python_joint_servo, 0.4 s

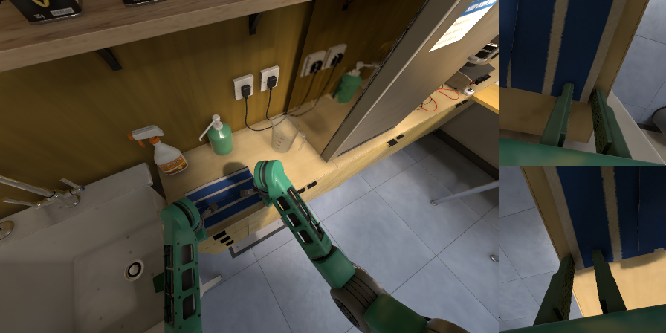R joints -7 -13 34 87 128 137 46, 422 -185 1, 0 0 -100, 100 0 0, 26. L joints -19 -17 51 68 134 129 63, 426 85 1, 0 0 -100, -100 0 0, 26. Torso joints 280. Base. Camera 258 -31 685, 43 -23 -88, -47 -88 0
right.servo_j([-0.121, -0.234, 0.595, 1.511, 2.239, 2.388, 0.795])
right.gripper.move(0.026)
left.servo_j([-0.340, -0.289, 0.897, 1.186, 2.333, 2.253, 1.101])
left.gripper.move(0.026)
torso.move(0.280)
base.move(0.000, 0.000, 0.000)

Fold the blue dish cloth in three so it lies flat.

right.servo_j([-0.120, -0.201, 0.577, 1.483, 2.254, 2.366, 0.809])
right.gripper.move(0.000)
left.servo_j([-0.335, -0.252, 0.875, 1.158, 2.346, 2.232, 1.109])
left.gripper.move(0.000)
